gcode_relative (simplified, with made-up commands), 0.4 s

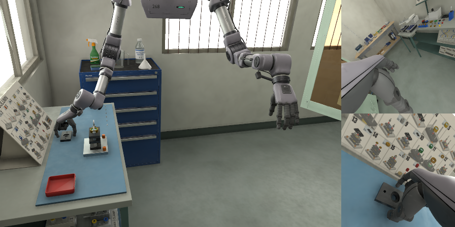R 309 -513 23, 0 -2 -100, 10 -99 2, 43, tips 15 7 124, 24 86 126, 5 44 74, -11 40 66, -27 38 59. L 593 425 269, 0 0 -100, -100 0 0, 96, tips 15 12 123, 26 -105 124, 5 -106 125, -16 -106 122, -40 -102 103. Base. Camera 1528 0 703, -91 2 -41, 0 100 3

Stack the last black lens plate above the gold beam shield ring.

T1 G91 G1 X0.0 Y0.0 Z0.0 A0.0 B0.0 C0.0 S33.7
T1 M100 (thumb) 0.0 4.6 0.0
T1 M100 (index) -1.4 -6.8 0.0
